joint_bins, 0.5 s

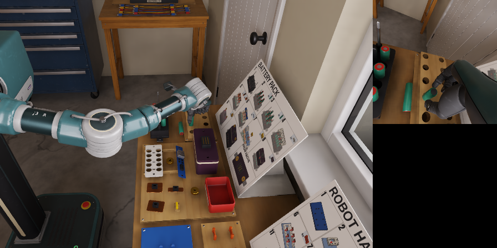R joints 79 11 -82 53 104 -60 -32, 649 96 62, -13 5 -99, 37 93 0, 16, tips 15 25 125, 15 68 125, 7 43 74, -10 40 66, -21 39 59. Torso joints 599. Camera 563 -749 758, 6 75 -65, 100 -6 2

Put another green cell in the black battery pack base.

128 126 128 126 128 128 127 15 128 134 128 128 122 128 128 128 128 128 128 128 128 128 128 128
